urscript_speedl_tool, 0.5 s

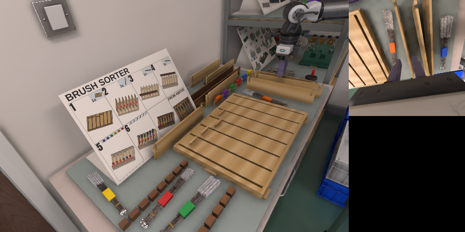R 410 380 789, 0 100 1, 65 0 76, 30. Base. Camera 1308, -6 58 81, 99 10 0

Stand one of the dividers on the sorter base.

speedl(in_tool([-0.001, 0.001, 0.018, 0.00, 0.00, 0.00]), a=5)
rq_move(186)
set_base([0.000, 0.000, 0.000])
